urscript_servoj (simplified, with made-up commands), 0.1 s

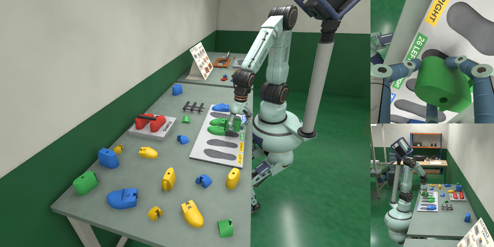R joints -23 -10 135 -6 43 61, 263 110 65, 2 1 -100, 83 -57 1, 45, tips 0 -28 146, 27 15 146, -29 16 146. Torso joints 120. Base. Camera 755 798 598, -26 -80 -54, -95 31 -1
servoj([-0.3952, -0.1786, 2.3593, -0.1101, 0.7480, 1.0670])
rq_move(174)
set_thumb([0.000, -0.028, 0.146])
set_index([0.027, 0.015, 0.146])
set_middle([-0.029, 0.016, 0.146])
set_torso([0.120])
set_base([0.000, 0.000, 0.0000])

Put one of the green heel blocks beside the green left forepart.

servoj([-0.4001, -0.1711, 2.3570, -0.1204, 0.7503, 1.0795])
rq_move(200)
set_thumb([0.000, -0.019, 0.143])
set_index([0.007, 0.008, 0.139])
set_middle([-0.009, 0.008, 0.138])
